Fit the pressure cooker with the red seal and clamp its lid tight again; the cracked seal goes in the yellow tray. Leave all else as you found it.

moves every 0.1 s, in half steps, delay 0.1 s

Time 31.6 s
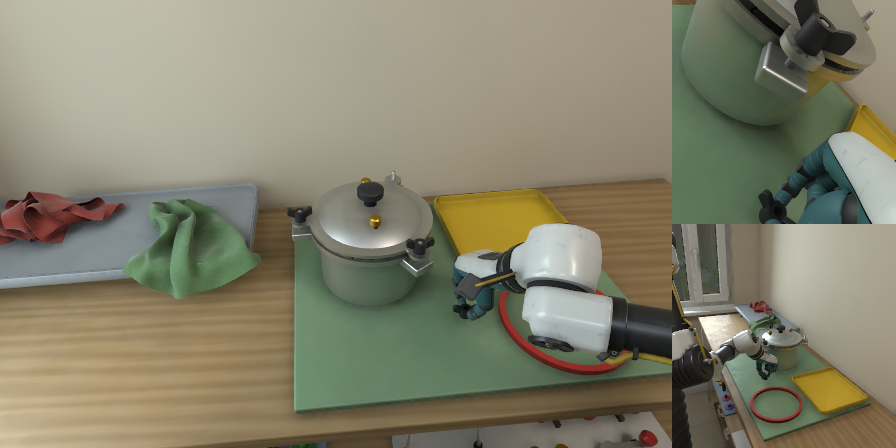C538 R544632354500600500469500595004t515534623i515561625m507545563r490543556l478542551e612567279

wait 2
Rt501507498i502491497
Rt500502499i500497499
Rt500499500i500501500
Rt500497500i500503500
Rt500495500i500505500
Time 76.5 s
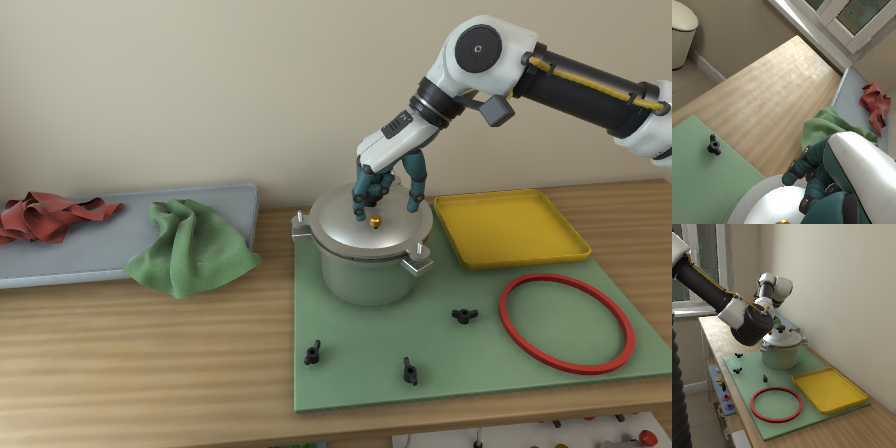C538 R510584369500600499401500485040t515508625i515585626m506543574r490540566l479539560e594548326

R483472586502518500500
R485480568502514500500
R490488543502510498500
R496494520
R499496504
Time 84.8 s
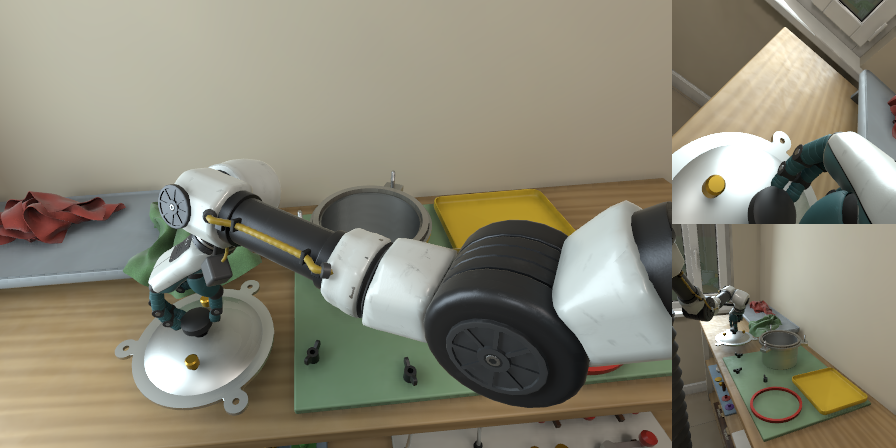C538 R440616341500600500400500495036t515521624i524573626m506572625r490543556l478542551e523555293

R499526496
R499526496
R498522498t503527492i497484496m500489497
R498512498
R500504498t502521495i498488497m500492498
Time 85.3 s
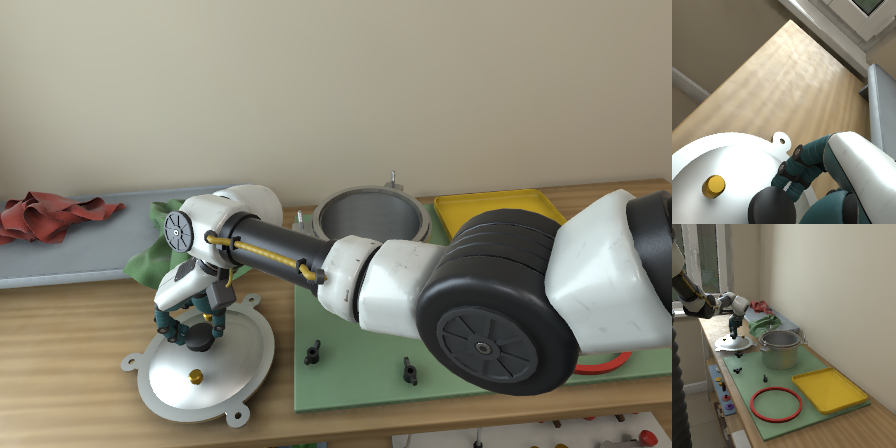C538 R439622341500600500400500495036t516521624i524573626m506572625r490543556l478542551e521553294

Rt501507499i500496499m500497499
Rt500499500i501501500m500501500
Rt500497500i500503500m500503500
Rt500496500i500505500m500505500
Rt500485499i500515499m500516499r500498503l500498504
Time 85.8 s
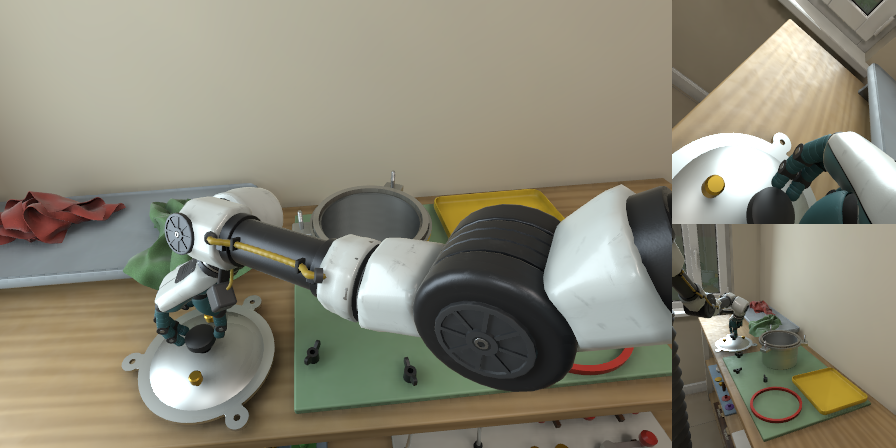C538 R439622341500600500400500495045t516517625i524578626m506576625r490543556l478542551e521553294

Rt499488500i500511500m500512500r500497504l500499503
Rt499492500i500506500r500498506l501498506
R500498498
Rt500501500l500500503
Rr500500502l500500502
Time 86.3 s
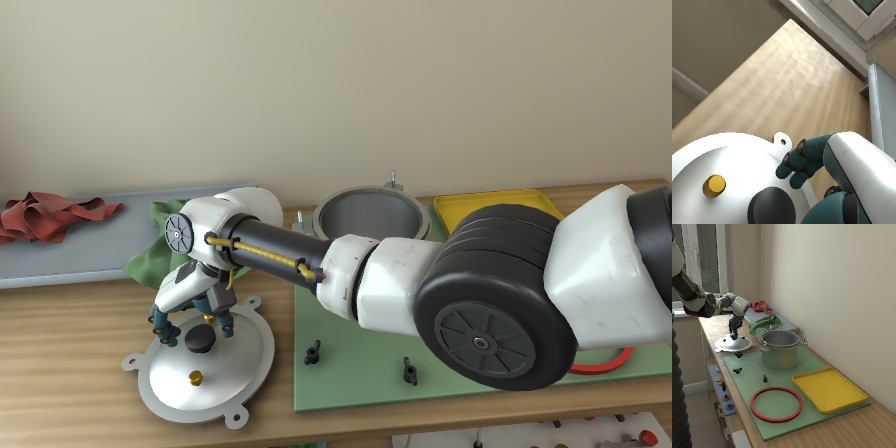C538 R439623341500600500400500495064t515507624i524586625m506587625r490540563l479539558e521553294

Rr500500502l500500502
Rr500500502
Rr500500502
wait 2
R503474497
R509452498500502500500t500506500i499494500m501494500
R528440504500514500500t500512500i499488500m501488500
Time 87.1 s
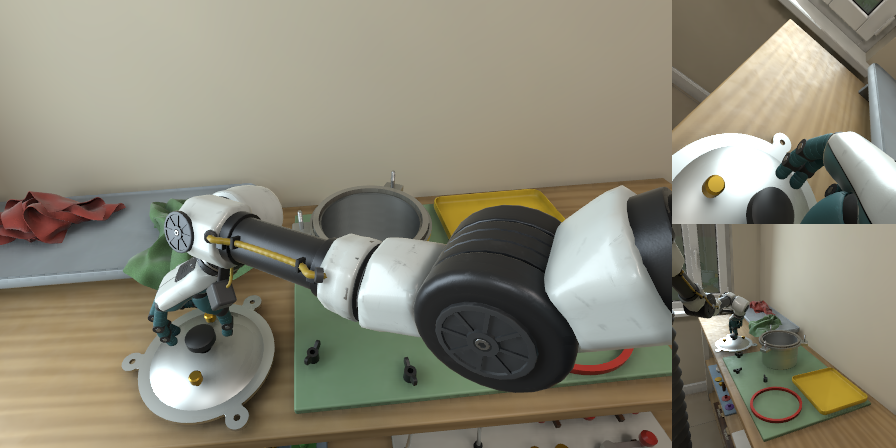C538 R440619341500600500400500495062t515508624i524585626m506586625r490540566l479539559e522554293

R551444511500526500500t500512500i500488500m500488500
R570448516500538500500t500511500i500488500m500488500
R578448520500542500500t500510500i500488500m500488500
R582452519500542500500t500509500i500494500m500495500
R583452521500542498500t500503500i500495500m500495500
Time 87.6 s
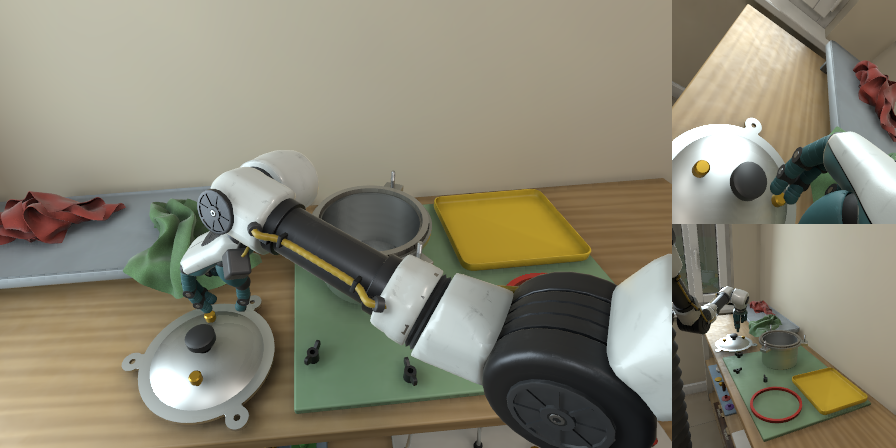C538 R455607345499600500403499523026t515525625i524566626m507567625r490540566l479539559e536566287

R583454521500542498500t500504500
R579456522498544498500t500504499i500496499m500496499
R581456520500544500500t500503500i500499500m500499500
R581456520500542500500t500501500
R584454517500542498500
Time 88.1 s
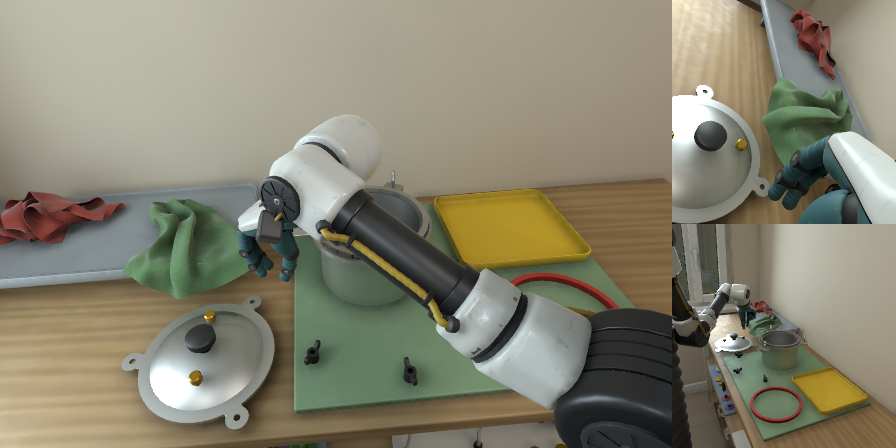C538 R474597350499600500416499555019t515530624i524564626m506564625r490540566l479539559e549572284

R586456519500542498500
R584466519500542498500
R585480523500544500500
R585496523498544500500
R585508523500544500500
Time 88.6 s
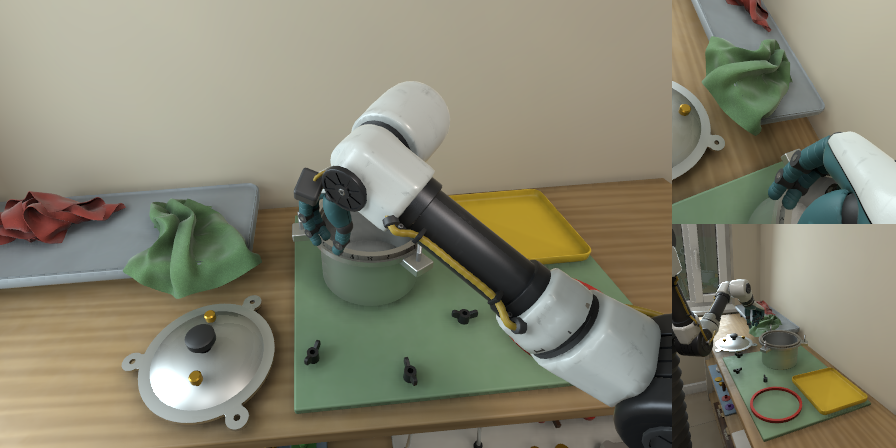C538 R494591355499600500440499580020t515529624i524564626m506564625r490540566l479539559e562575286

R585516521500542498500
R580518518500540498500
R572514518500534498500
R558510517500526500500
R537504510500516500500
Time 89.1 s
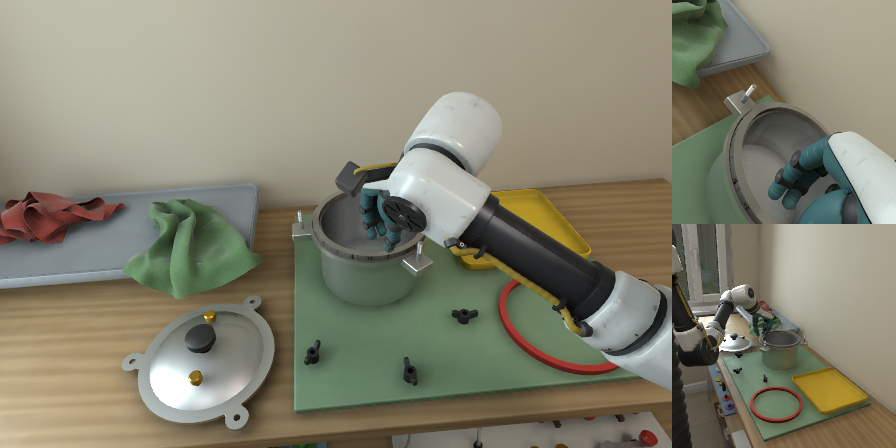C538 R512595360500600500466500594020t515529624i524564626m506564625r490540566l479539559e578574288

hold
R500498498
hold
hold
hold
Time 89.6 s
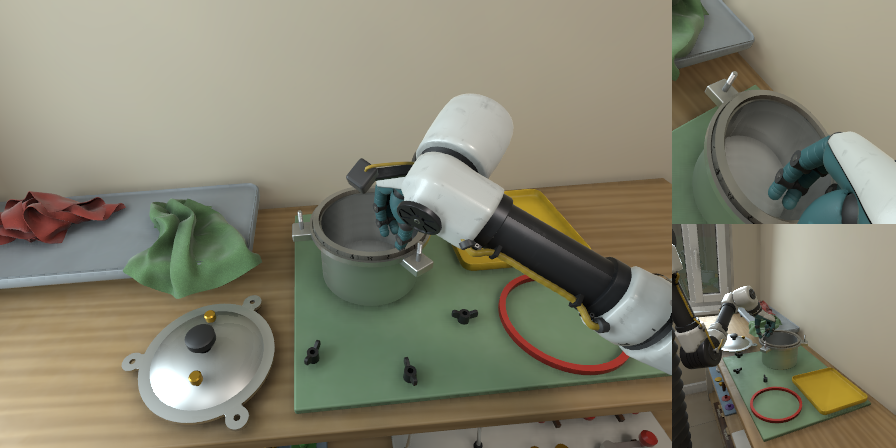C538 R514595361500600500469500595020t515529624i524564626m506564625r490540566l479539559e580574289

hold
R498500500
hold
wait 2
R499516504
R498536508
